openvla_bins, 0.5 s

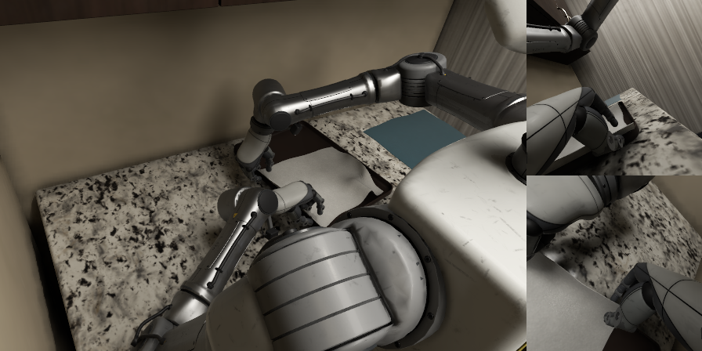R 0 -7 1113, 25 46 85, -72 67 -15, 11, tips 15 31 135, 17 70 136, 7 47 80, -11 43 71. L 127 102 1016, 46 52 71, -70 71 -7, 8, tips 16 -34 134, 17 -69 135, 6 -47 80, -11 -44 72. Camera 766, 11 -75 -66

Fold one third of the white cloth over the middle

127 129 127 128 128 128 0 129 133 127 129 122 128 128 128 128 128 129 128 126 130 128 128 128 128 1 128 120 126 129 136 126 129 128 127 128 128 126
